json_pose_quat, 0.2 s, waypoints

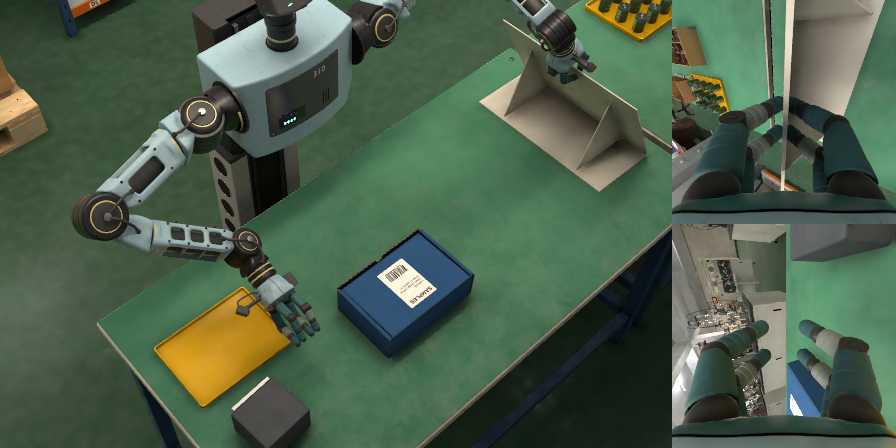R 451 -286 937, 92 0 -40, -40 -1 -92, 30, tips 19 -23 131, 19 23 131, -19 23 131, -19 -23 131. L 356 641 1029, -1 50 -86, 1 -86 -50, 0, tips 18 7 130, 19 -6 130, -19 -6 131, -19 6 131. Base. Camera 1193 -817 2500, -46 39 -80, 65 76 -1
{"right": {"position": [0.451, -0.286, 0.937], "rotation": [0.386, -0.594, 0.590, -0.387], "gripper": 0.030, "thumb": [0.019, -0.023, 0.131], "index": [0.019, 0.023, 0.131], "middle": [-0.019, 0.023, 0.131], "ring": [-0.019, -0.023, 0.131]}, "left": {"position": [0.356, 0.641, 1.029], "rotation": [0.260, -0.966, -0.004, 0.003], "gripper": 0.000, "thumb": [0.018, 0.007, 0.130], "index": [0.019, -0.006, 0.130], "middle": [-0.019, -0.006, 0.131], "ring": [-0.019, 0.006, 0.131]}, "base": [0.000, 0.000, 0.000]}

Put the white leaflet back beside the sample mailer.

{"right": {"position": [0.451, -0.287, 0.937], "rotation": [0.386, -0.593, 0.591, -0.387], "thumb": [0.019, -0.023, 0.132]}, "left": {"position": [0.356, 0.647, 1.033], "rotation": [0.260, -0.966, -0.003, 0.003], "thumb": [0.018, -0.016, 0.116], "index": [0.019, 0.029, 0.104], "middle": [-0.019, 0.029, 0.103], "ring": [-0.019, -0.030, 0.103]}}
